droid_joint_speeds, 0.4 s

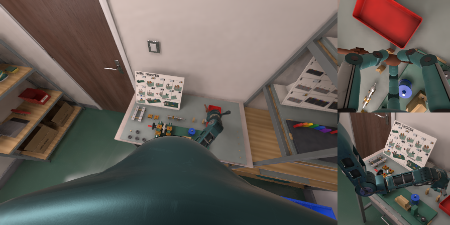R joints 41 10 89 31 -43 136, 492 -291 165, 33 -21 -92, -92 16 -37, 20, tips 0 -20 151, 14 8 151, -16 9 152. Torso joints 843. Base. Camera 97 4 921, 50 3 -87, 7 -100 0

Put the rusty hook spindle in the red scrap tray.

[0.03, 0.52, -0.81, -0.44, 0.33, 0.68, 0.96, 0.000, 0.000, 0.000, 0.000, 0.002, 0.001, 0.000, 0.000, 0.000, 0.000, 0.000, 0.000, 0.000]
